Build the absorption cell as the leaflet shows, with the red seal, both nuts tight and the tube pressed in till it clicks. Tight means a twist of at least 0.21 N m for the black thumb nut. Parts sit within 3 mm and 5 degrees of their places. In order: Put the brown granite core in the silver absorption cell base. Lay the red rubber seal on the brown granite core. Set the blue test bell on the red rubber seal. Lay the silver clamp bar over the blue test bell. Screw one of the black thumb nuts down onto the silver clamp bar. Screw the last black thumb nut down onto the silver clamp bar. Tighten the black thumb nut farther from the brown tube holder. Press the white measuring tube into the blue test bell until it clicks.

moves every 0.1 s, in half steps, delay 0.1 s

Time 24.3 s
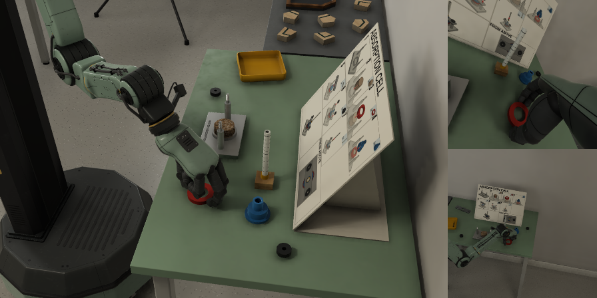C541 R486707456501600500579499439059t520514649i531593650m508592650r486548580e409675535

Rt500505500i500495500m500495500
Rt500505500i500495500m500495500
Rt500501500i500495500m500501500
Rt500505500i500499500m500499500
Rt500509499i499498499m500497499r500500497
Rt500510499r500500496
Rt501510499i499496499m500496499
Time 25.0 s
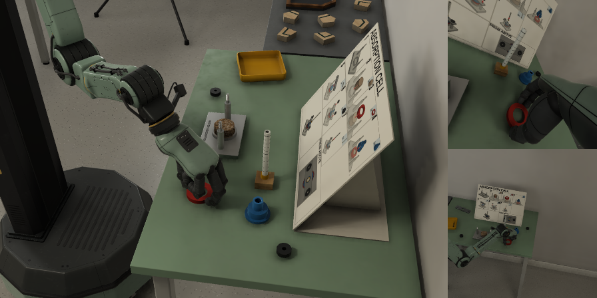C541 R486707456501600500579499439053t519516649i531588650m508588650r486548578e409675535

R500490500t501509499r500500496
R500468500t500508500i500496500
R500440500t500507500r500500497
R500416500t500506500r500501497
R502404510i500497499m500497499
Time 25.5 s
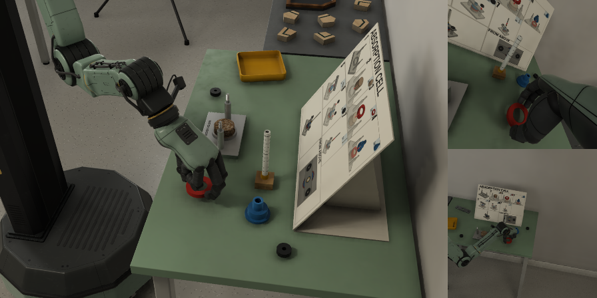C541 R486700456501600499579499439052t519517649i531588650m508588650r486548573e410674534

R509404525r500502499
R516426550500498500500
R522456576500496500500
R525482597502494501500i499498500
R525494601502494501500m500498500
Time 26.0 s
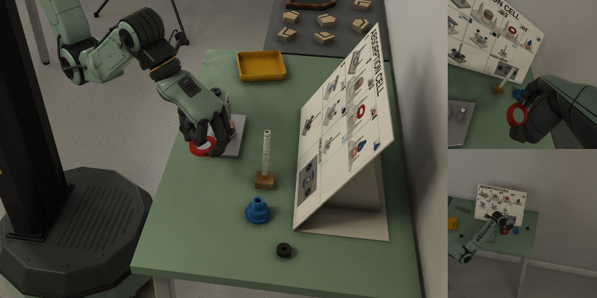C541 R490679467502600499580498440052t519516649i531588650m508588650r486550571e415673533

R525498601502494501500r500500501
R527498600503494503500
R527504600
R524514599502496501500
R518538581502494501500
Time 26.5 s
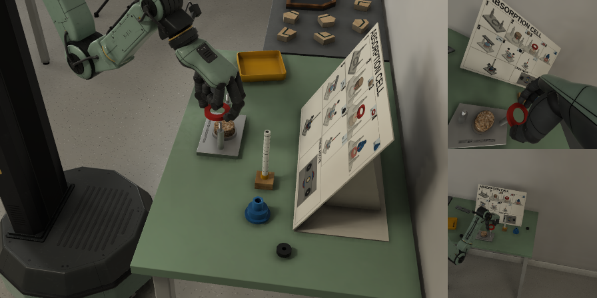C541 R497679495500600499583499444052t519517649i531588650m508588650r486550572e415676546

R510566550
R502574520
R501562503501500498500
R501538498
R498516499
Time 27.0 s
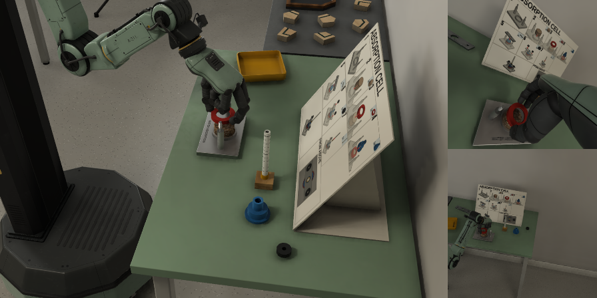C541 R500694507500600500584500446052t519517649i531588650m508588650r486550572e407680554

hold
hold
hold
R503504497
R504508495
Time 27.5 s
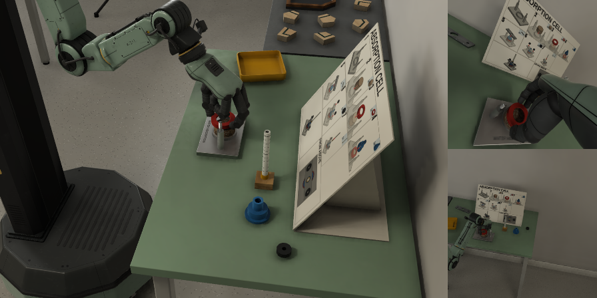C541 R500696507500600500584500446052t519517649i531588650m508588650r486550572e406680555

R504508495
R502506496
R503506499
R501506503
R498502504
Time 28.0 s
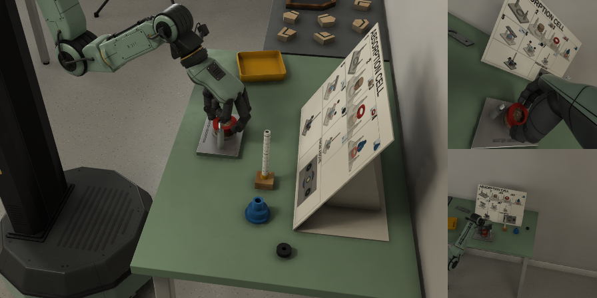C541 R500698506500600500584500446052t519517649i531588650m508588650r486550572e406680555

R497502503
R496502500
R497500497
R500500496
R502502494
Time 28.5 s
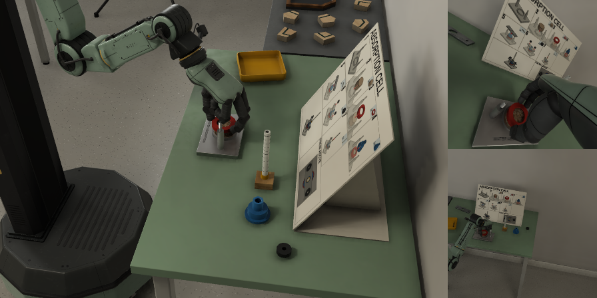C541 R500698506500600500584500446052t519517649i531588650m508588650r486550572e405680555

R503504497
R504504502
R501502503
R497502501
hold
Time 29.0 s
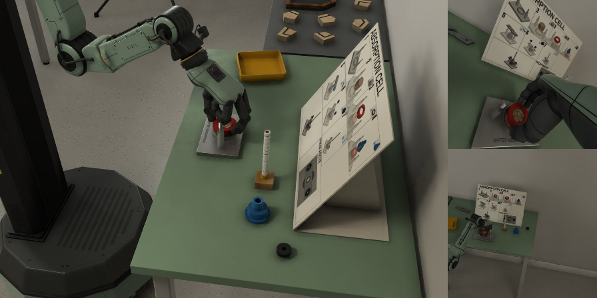C541 R500699506500600500584500446052t519517649i531588650m508588650r486550572e405680555

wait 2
R500502500500502500500t500503500i500498500m500498500
R500500500500504500500t499500500i500499500m500499500
R500500500500506500500t500499500i500501500m500501500
R500500500500506500500
R500496500t501499500i500502500m500502500
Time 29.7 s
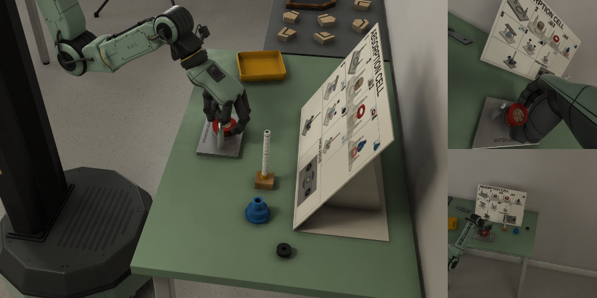C541 R500699506500600500583500444054t519516649i531589650m508589650r486551572e405680555

R500492500i500502500m500502500
R498484499t500495500i500505500m500505500
R497478497t500494500i500509500m500510500r500500503
R495474485t500496500i500508500r500498506
R493472469t500500499
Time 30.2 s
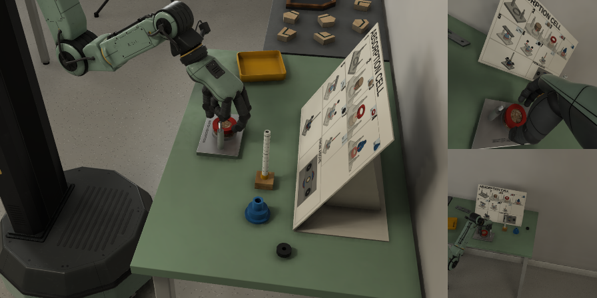C541 R500695505500600500582500443067t519511649i531597650m508597650r486550574e407680554

R484480439t500502500r500499504
R475488414t500502500
R470492401
R471494399r500500501
R482494397500498500500
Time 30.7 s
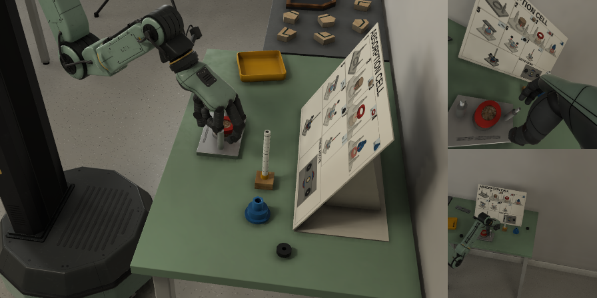C541 R495691487500600500582500443069t519512649i531599650m508600650r486549579e410678546

R497494397
R525494404
R551496415498500499500
R565496421
R572494426
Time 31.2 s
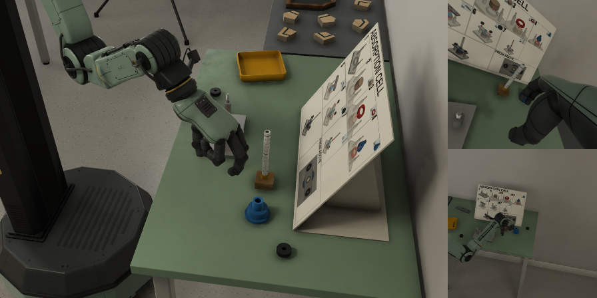C541 R498690460500600501583501444068t519512649i531599650m508600650r486549580e419670530

R575496429
R570502436496498498500
R549512455
R527520477
R511514494
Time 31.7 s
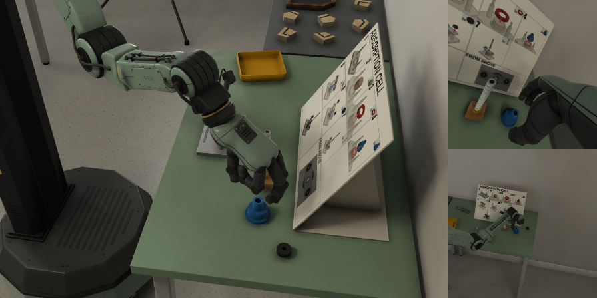C541 R515691442499600501584501445068t519512649i531599650m508600650r486549580e432656515

R504504502
hold
hold
hold
R502518501t500501500i500498500m500498500
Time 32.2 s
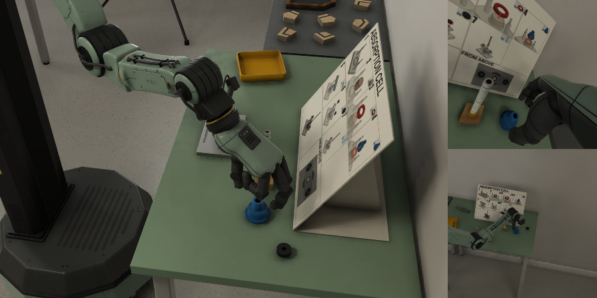C541 R517693440500600500583500445068t519512649i531599650m508600650r486549580e432655515

R502534501t500505500i500495500m500494500
R499538502t500508500i500492500m500491500
R500530500t500510500i500490500m500490500
R500518500t500510500i500495500m500494500
Rt500503500i500495500m500494500
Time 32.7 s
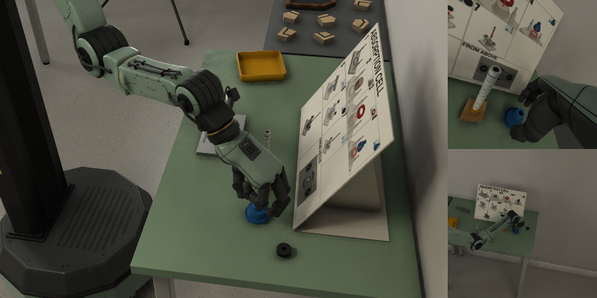C541 R517700441500600500583500445053t520520649i531591650m508591650r486549580e432656516

Rt500503500i500497500
Rt500502499m500497499
Rt500501500i500498500m500498500
Rt500503500i500496500m500495500
Rt500504500i500494500m500495500
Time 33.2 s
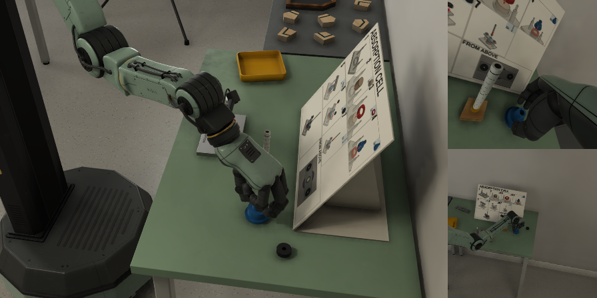C541 R517701441500600500583499445040t520526649i531586650m508585650r486549580e432656516

Rt500505500i500494500m500494500
Rt500505500i500494500m500495500
Rt500504500i500494500m500495500
Rt500504500i500494500m500494500
Rt500505500i500494500m500495500
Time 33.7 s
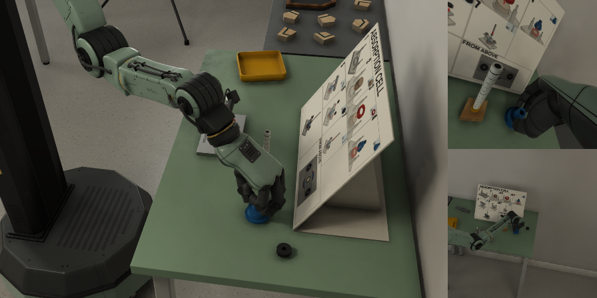C541 R517701441500600500583499445025t520532649i531576650m508576650r486549580e432656516

Rt500505500i500494500m500495500
Rt500505500i500494500m500494500
Rt499500500i500494500m500494500
Rt500504499i499498499m500499499
Rt500510497i499497498m500498498r500500498
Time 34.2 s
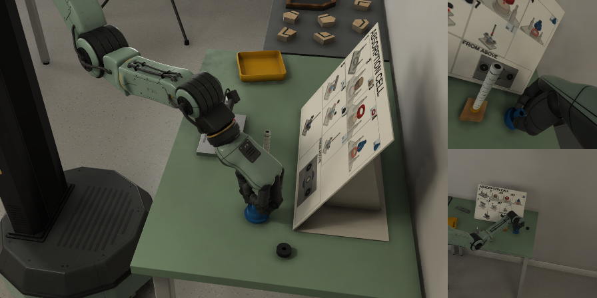C541 R517700441500600500583499445015t520535649i531568651m508569651r486549580e432656516

Rt501516496i499496498m500497497r500500496
Ri499494498m500495497
Ri499493497m500493497r500500497
Ri498492497r500500497
Rr500500497
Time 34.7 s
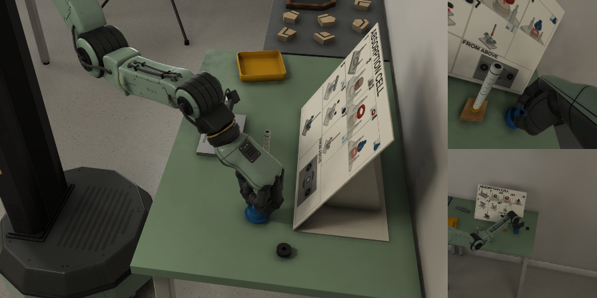C541 R517701441500600500583499445013t520538649i531569650m509570650r486549575e432656516

Ri498493498r500501497
R500496500r500501497
R497476503
R491456511r500501497
R471452529
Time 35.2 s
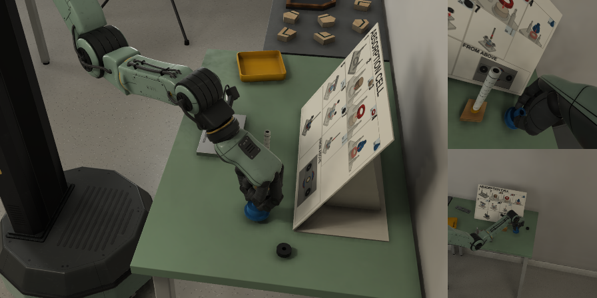C541 R516697441501600499583499445013t520538649i531569650m509570650r486550571e432656516

R452454547502498501500
R439460559502496501500t502513497r500501498
R434464565502496501500
R432468569502496501500
R433468572503496503500
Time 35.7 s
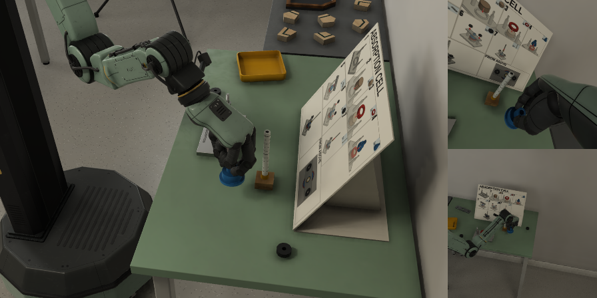C541 R502685456502600499585498447013t520538649i531570650m509569650r486551567e423666524

R445468579503496503500
R466464588503496503500
R489464595503494503500
R511464598
R524466599502496501500
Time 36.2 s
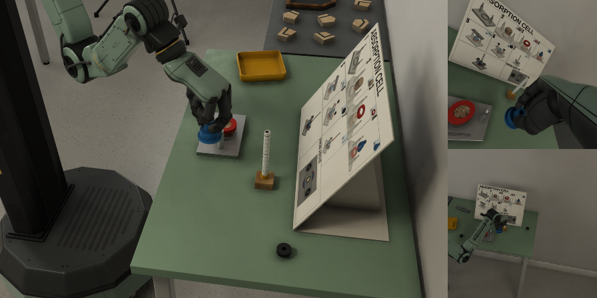C541 R493674482501600499587499450013t520538649i531570650m509569650r486551567e417673537

R528468598502496501500
R527484596504496502500
R524508592504494502500
R518546566502496501500
R507578529t501513496m499495498
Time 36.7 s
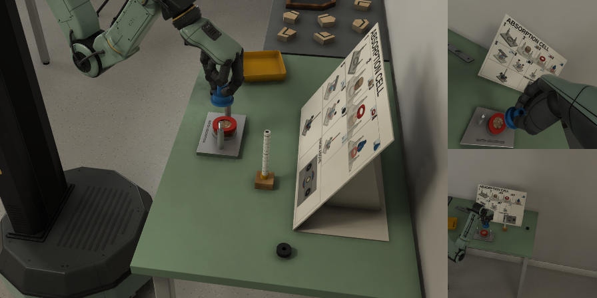C541 R499672505501600500589499453013t520538649i531570650m509569650r486551567e419675545

R501580507
R498560499
R498534499
R500512500
hold
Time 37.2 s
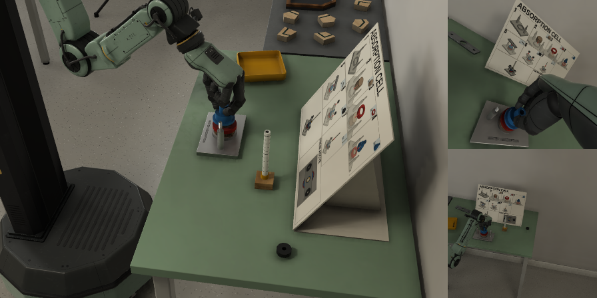C541 R499688507500600500588500453012t520538649i531570650m508569650r486551567e410679552

hold
R501506498
R501514498
R500514500
R500508500
